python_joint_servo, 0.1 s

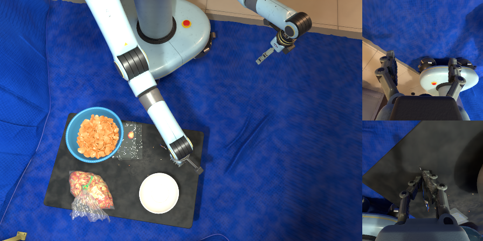R joints 50 5 41 5 -73 163, 600 -296 8, 0 0 -100, 22 -98 0, 2. L joints 32 0 94 0 -116 0, 488 241 144, -15 0 -99, 0 -100 0, 104. Torso joints 116. Camera 751 -404 1147, -24 18 -96, 59 80 0
right.servo_j([0.876, 0.090, 0.717, 0.080, -1.275, 2.850])
right.gripper.move(0.002)
left.servo_j([0.557, -0.001, 1.633, -0.003, -2.017, 0.000])
left.gripper.move(0.104)
torso.move(0.116)

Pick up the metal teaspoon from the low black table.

right.servo_j([0.875, 0.090, 0.725, 0.079, -1.282, 2.851])
right.gripper.move(0.000)
